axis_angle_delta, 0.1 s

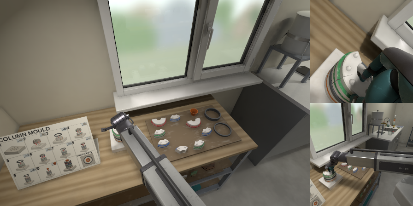R 462 614 137, -3 -4 -100, 78 63 -5, 7, tips 14 27 122, 15 66 123, 7 33 70, -8 29 64, -17 31 57. Base. Camera 29 207 883, 68 29 -68, 40 -92 0

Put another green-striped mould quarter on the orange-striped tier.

position: 0.0 0.0 0.0; gripper: 0.9; thumb: 0.0 -0.1 0.0; index: 0.0 0.1 0.0; middle: 0.0 0.0 0.0; ring: 0.0 0.0 -0.1; little: 0.1 0.0 0.1
base: 0.0 0.0 0.0
